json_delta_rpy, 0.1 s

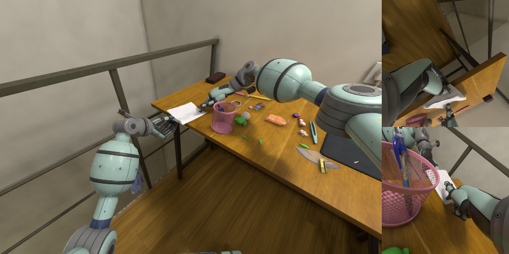R 700 -133 746, 2 10 -99, 23 97 11, 0, tips 55 104 74, 21 107 124, 5 40 64, -10 38 59. L 665 55 737, 73 -68 8, -6 5 100, 0, tips 15 -39 125, 20 -52 126, 4 -51 126, -13 -47 122. Camera 131 -4 1120, 78 -3 -63, -4 -100 0

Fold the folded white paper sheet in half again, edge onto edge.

{"right": {"grip": 0.01}}
